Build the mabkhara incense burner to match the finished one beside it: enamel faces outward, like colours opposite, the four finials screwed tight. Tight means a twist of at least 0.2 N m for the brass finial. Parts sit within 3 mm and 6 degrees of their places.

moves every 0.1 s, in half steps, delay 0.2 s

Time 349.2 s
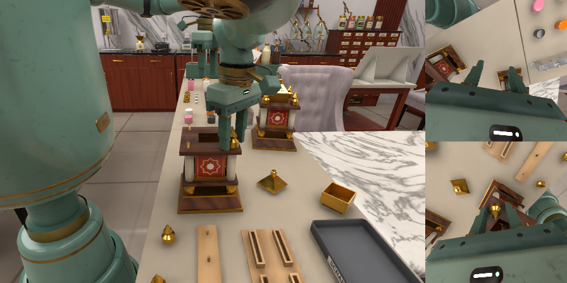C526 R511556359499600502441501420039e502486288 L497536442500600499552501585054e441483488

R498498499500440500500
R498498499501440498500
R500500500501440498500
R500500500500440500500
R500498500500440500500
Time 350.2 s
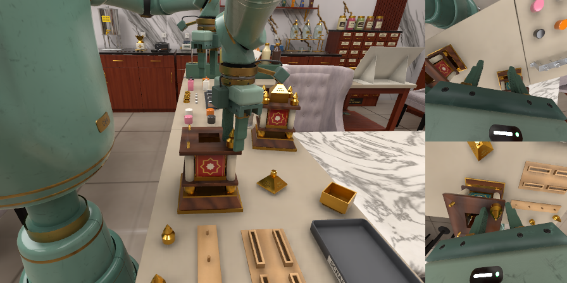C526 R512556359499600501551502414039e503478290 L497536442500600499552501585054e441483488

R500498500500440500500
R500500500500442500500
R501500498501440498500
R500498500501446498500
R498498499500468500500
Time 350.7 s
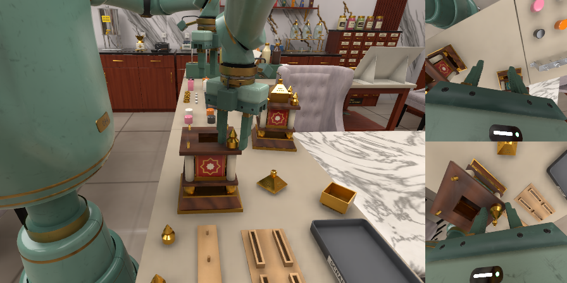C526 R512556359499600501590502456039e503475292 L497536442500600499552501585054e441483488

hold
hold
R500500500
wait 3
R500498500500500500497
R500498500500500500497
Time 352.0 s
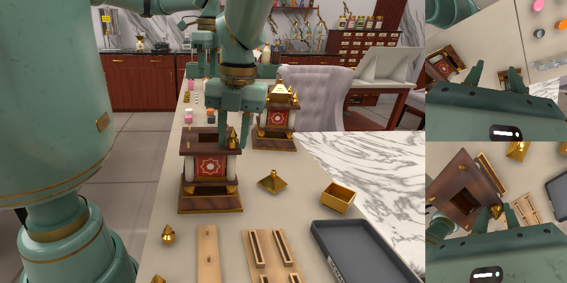C526 R512556359498600500595502469030e503474292 L497536442500600499552501585054e441483488

hold
R500500500500500500497
hold
R498500499500500500497
hold
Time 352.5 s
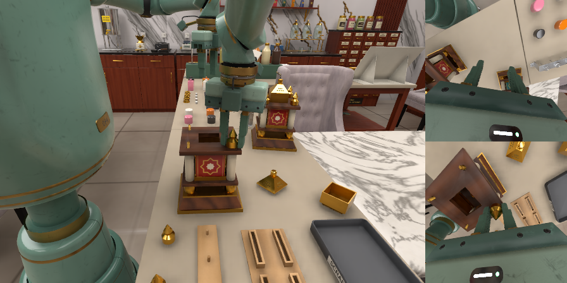C526 R512556359498600500595502469026e503474292 L497536442500600499552501585054e441483488

R498500499500500500497
R498500499500500500497
R500500500500500500497
R500500500500500500497
R500500500500500500497
R500500500500500500497
R498500499500500500497
R498500499500500500497
hold
R500500500500500500497
R500500500500500500497
R500500500500500500497
R500500500500500500497
R500500500500500500497
R498500499500500500497
R498500499500500500497
hold
R500500500500500500497
R500500500500500500497
R500500500500500500497
R500500500500508500497
R500500500500532500497
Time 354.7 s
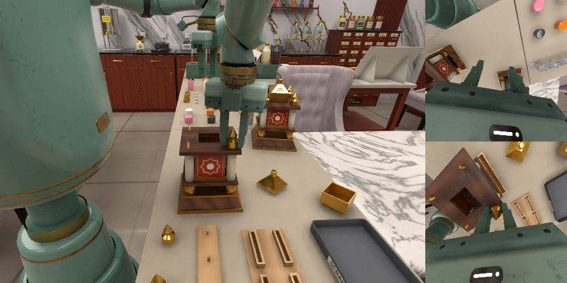C526 R512556359499600500595501469025e503474292 L497536442500600499552501585054e441483488

R499500497500554500500
R499500497502564501500
R500500500501568503500
R500500500499566502500
R500500500500566500500
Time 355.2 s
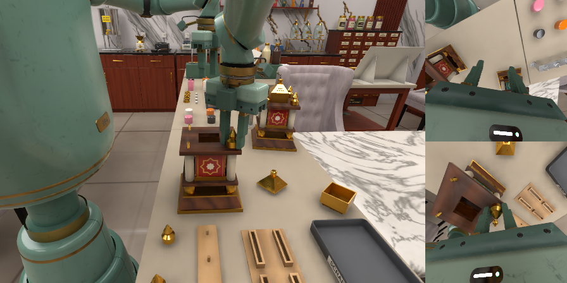C526 R512556359499600501574502433025e503477291 L497536442500600499552501585054e441483488

R500500500502564501500
R498500499501564503500
R500500500500486500500
hold
hold
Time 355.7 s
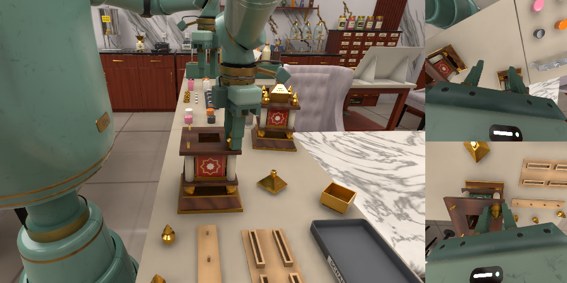C526 R512556359499600501529502404025e503479290 L497536442500600499552501585054e441483488

hold
hold
R500500500500500500514
hold
hold
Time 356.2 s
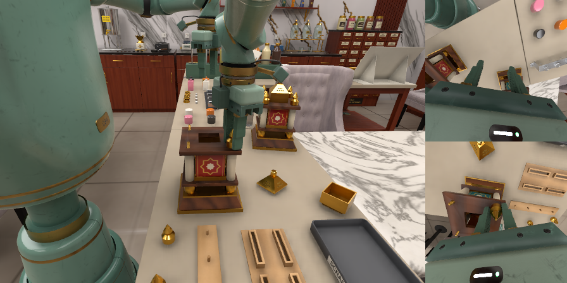C526 R512556359499600501544501410030e503478291 L497536442500600499552501585054e441483488

hold
R498498499
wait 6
R500500500500494500500
R498500499500472500500
R498498499500450500500
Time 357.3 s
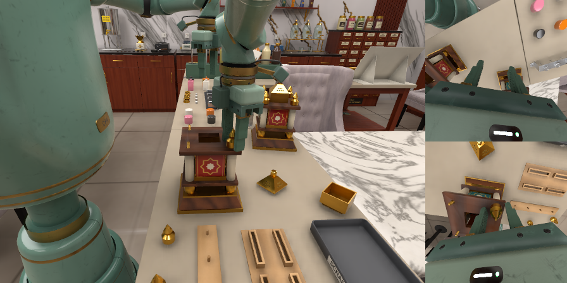C526 R512556359499600501546501411039e503478291 L497536442500600499552501585054e441483488

R498498499500442500500
R500500500501440498500
R500500500501438498500
R498498499500444500500
R498498499500470500500
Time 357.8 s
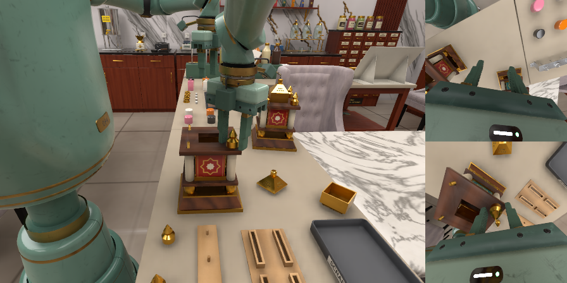C526 R512556359499600500585501447039e503475292 L497536442500600499552501585054e441483488

hold
R500500500500500500500
hold
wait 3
R498500499500500500492
hold
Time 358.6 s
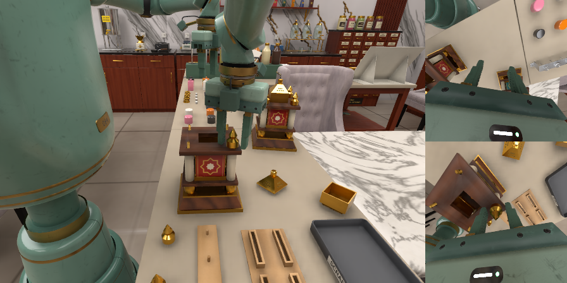C526 R512556359499600500591501459039e503474292 L497536442500600499552501585054e441483488

hold
R500498500500500500492
hold
R500498500500500500492
hold
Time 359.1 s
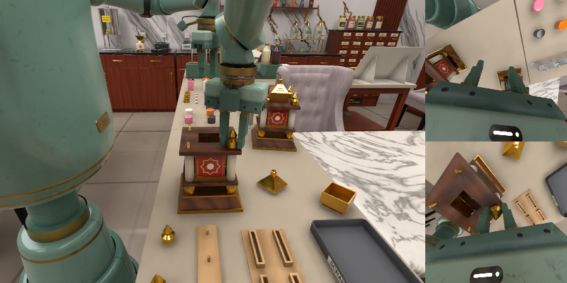C526 R512556359499600500591501459026e503474292 L497536442500600499552501585054e441483488

hold
hold
hold
hold
hold
hold
hold
hold
hold
hold
R498498499
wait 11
R498498499500502500500
R498498499500510500500
R498498499500518500500
R498498499500520500500
R500498500500516500500
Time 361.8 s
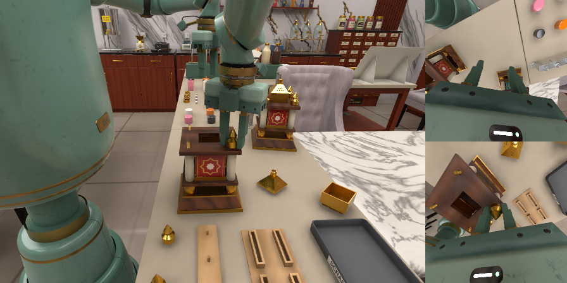C526 R512556359499600500589501454026e503475292 L497536442500600499552501585054e441483488

R500498500500510500500
R500498500500508500500
R500498500500508500500
R500498500500508500500
R500498500500508500500
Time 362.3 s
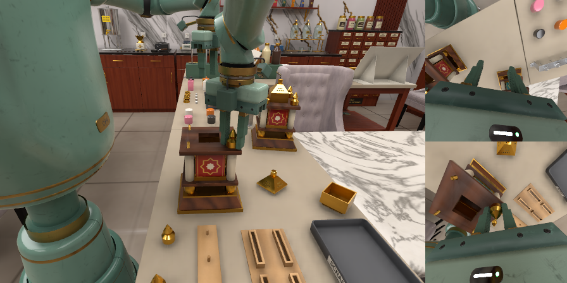C526 R512556359499600500583501445025e503475292 L497536442500600499552501585054e441483488

R500498500500508500500
R500498500500508500500
R498498499500508500500
R498498499500514500500
R498498499502520501500
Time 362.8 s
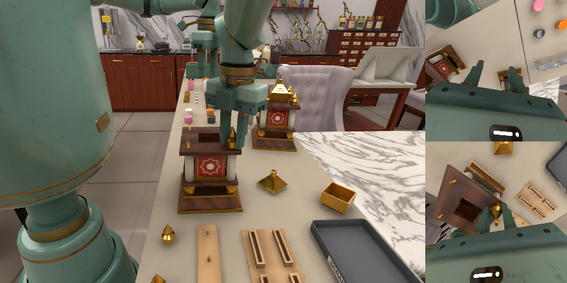C526 R512556359499600500579501439025e503476292 L497536442500600499552501585054e441483488

R498498499502520501500
R498498499500516500500
R498498499499510502500
R500498500499508502500
R500498500500508500500
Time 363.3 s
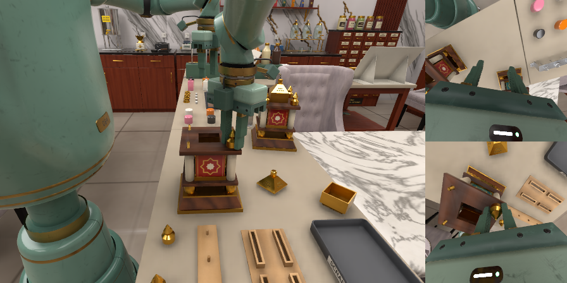C526 R512556359499600500570501428025e503476291 L497536442500600499552501585054e441483488

R500498500500508500500
R500498500500508500500
R500498500500510500500
R500498500500510500500
R500498500500508500500
